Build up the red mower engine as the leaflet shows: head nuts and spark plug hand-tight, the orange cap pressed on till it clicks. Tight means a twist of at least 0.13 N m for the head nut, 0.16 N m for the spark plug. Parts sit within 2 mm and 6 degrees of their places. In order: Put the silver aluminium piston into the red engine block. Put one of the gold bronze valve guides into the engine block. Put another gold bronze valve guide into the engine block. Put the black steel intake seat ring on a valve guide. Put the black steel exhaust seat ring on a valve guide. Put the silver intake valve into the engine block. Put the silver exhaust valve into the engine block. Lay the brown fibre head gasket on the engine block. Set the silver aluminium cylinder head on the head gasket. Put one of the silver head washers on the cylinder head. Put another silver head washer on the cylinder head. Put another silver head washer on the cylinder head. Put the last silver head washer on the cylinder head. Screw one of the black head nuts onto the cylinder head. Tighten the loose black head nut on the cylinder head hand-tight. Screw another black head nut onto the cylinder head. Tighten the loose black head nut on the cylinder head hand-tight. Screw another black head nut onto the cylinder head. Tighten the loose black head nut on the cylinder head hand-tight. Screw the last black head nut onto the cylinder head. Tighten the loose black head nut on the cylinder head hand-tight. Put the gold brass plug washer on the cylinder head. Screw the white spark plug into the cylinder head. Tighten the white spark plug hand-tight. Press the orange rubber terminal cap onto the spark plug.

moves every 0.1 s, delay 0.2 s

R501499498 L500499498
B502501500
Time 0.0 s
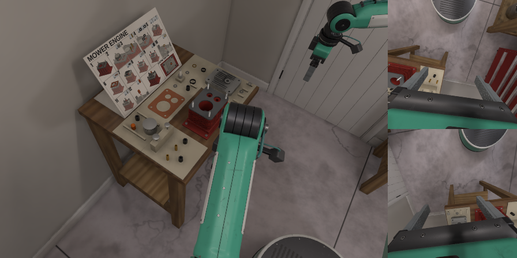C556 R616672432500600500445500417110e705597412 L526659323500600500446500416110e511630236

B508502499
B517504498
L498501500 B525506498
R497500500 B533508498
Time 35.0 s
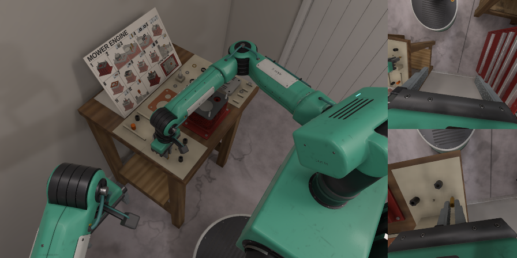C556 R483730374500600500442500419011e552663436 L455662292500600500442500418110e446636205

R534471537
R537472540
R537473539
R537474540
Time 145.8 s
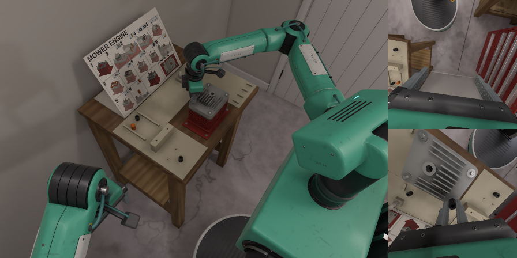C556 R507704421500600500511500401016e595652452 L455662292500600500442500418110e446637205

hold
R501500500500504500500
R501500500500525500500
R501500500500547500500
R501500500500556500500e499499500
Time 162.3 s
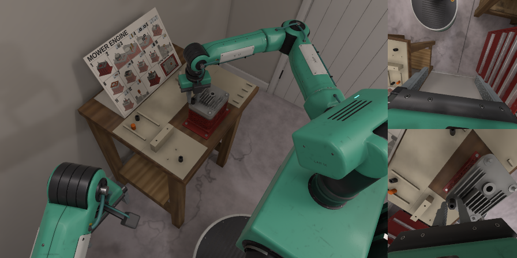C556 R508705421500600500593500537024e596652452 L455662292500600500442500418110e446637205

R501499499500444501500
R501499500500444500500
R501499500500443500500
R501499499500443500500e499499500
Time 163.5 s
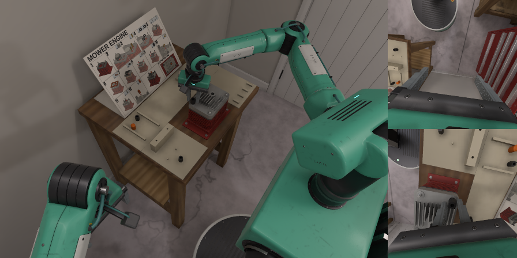C556 R508705421500600500403500525024e596652452 L455662292500600500442500418110e446637205

R501499500500443500500
R501500499500444500500e499501501
R501499499500447501500
R501499500500468501500
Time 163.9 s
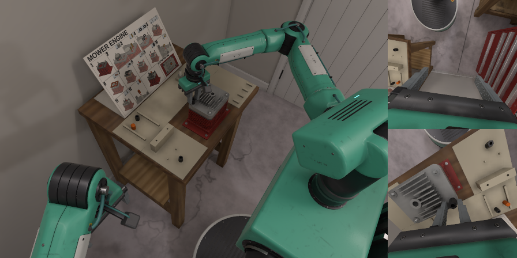C556 R508705421500600500426500433024e596653452 L455662292500600500442500418110e446637205

R501499500500493500476
R501499500500522500500
R501499499500546500500e497498500
R501499499500555499500
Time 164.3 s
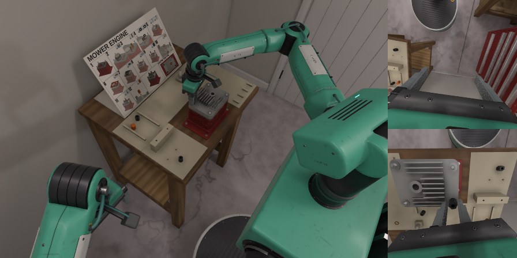C556 R508705421500600499451499413024e596653452 L455662292500600500442500418110e446637205

R501499499500557500500
R501500500500557500500e499499500 Le500500501
R501499500500557500500
R501499500500556500500
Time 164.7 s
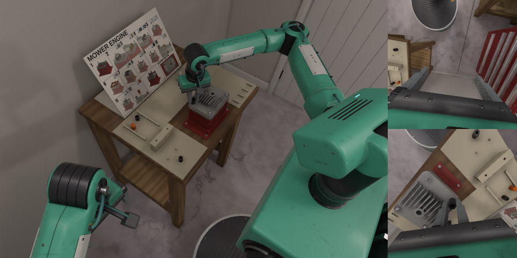C556 R507705421500600500402500478016e596653452 L455662292500600500442500418110e446636205

R501499500500556500500
R501499500500557500500e499499500
R501499500500558500500
R501499500500557500500
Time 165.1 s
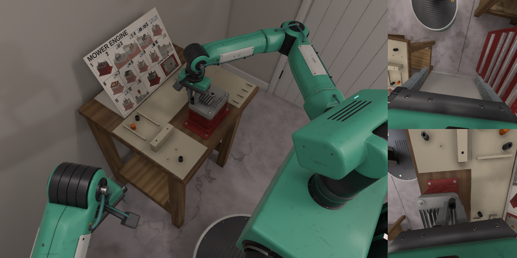C556 R508705421500600500414500550016e595652452 L455662292500600500442500418110e446636205

R501499500500556500500e500500500
R501499500500556500500
R501499501500556500500
R501499501500558500500e498498499
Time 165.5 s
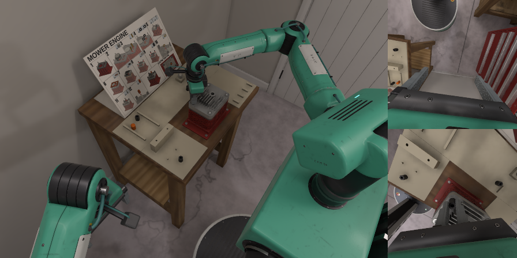C556 R508705421500600500494500600016e596652452 L455662292500600500442500418110e446636205

R501499501500558500500
R501499501500556500500
R501499501500556500500
R501499501500557500500e499498500
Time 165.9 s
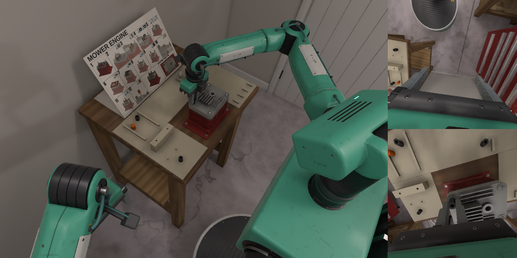C556 R508705420500600500573500569016e596652452 L455662292500600500442500418110e446636205

R501499501500557500500
R501499501500558500500
R501499501500557500500e499499500
R501499501500556500500 Le498504503
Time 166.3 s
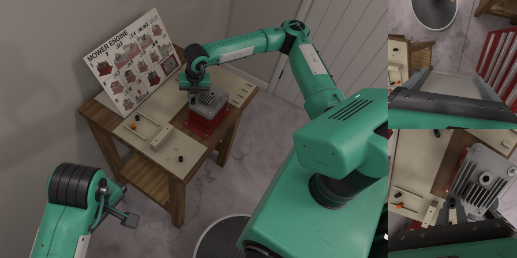C556 R507705420500600500599500488016e596652452 L455662292500600500442500418110e446636205

R502499501500553500500
R502499501500533500500e500499500
R502499501499511500500
hold
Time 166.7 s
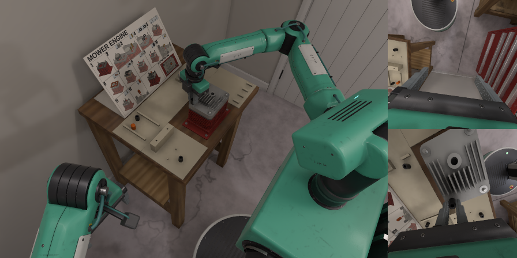C556 R507705420500600500561500421016e596652452 L455662292500600500442500418110e446637205

R502499501500500500500
R501499500500500500500
hold
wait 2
R502499501500476500515
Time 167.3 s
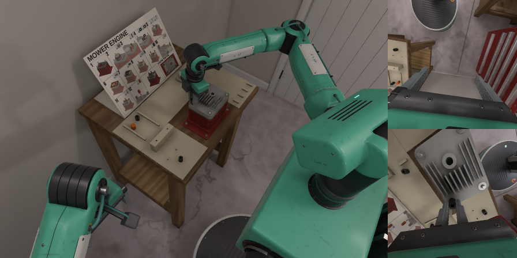C556 R507705420500600500557500418016e596651452 L455662292500600500442500418110e445637205

R502499501501452500508
R502499500501445500500
R501499499500446500500e499500500
R501500499500446500500
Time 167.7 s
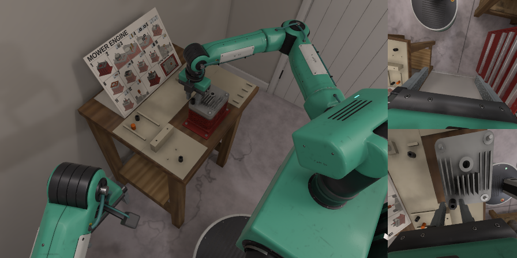C556 R508705421500600500582500443031e596652452 L455662292500600500442500418110e445637205

R501499500500445500500
R501499500500445500500
R501500500500445501500e498498499
R501500499500446501500
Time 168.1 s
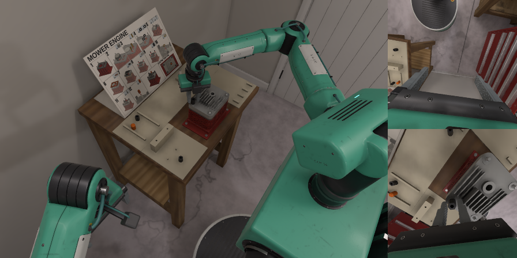C556 R508705421500600500594500533024e596652452 L455662292500600500442500418110e446637205

R501499499500445501500
R501499499501445500500
R501499500501446500500
R501499500500446500500e499498499
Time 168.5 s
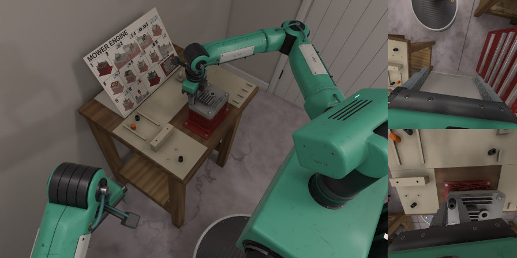C556 R508705421500600499548501588024e596652452 L455662292500600500442500418110e446637205

R501499500500445500500
R501499499500445501500
R501499499500445501500
R501499500500446500500
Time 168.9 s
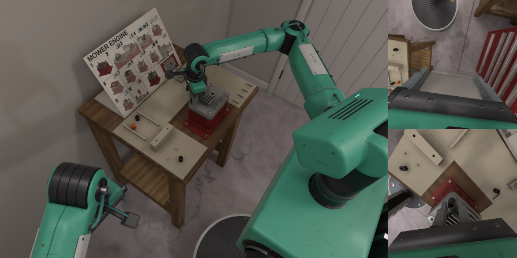C556 R508705421500600500457500590024e596652452 L455662292500600500442500418110e446637205

R501499500500445500500e498500501
R501499499500445500500
R501499499500449500500
R501500500500468500500
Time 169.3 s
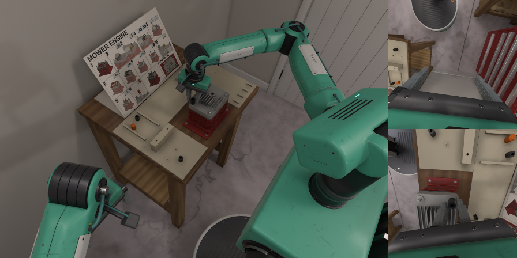C556 R508705421500600500404500529024e596652452 L455662292500600500442500418110e446637205

R501499500500493500476
R501499500500524500500e499498501
R502499499500547500500
R501499499500557500500
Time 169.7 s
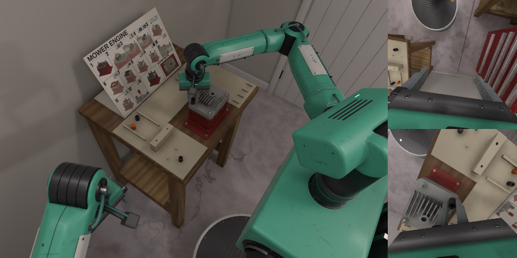C556 R507705421500600500400500498017e596653452 L455662292500600500442500418110e446637205

R501499499500559500500e498499501
R501499500500558500500
R501499500500558500500
R501499500500559500500e498499500
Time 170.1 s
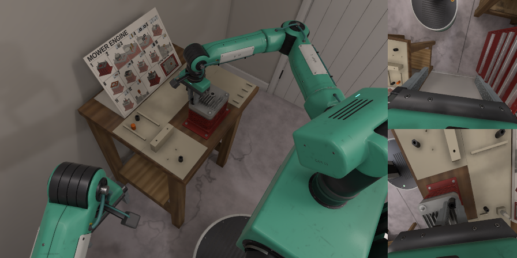C556 R508705421500600500433500574016e596652452 L455662292500600500442500418110e446637205

R500499500500558500500
R500499500500558500500
R500499501500558500500e498499500 Le500500501
R500499501499559500500
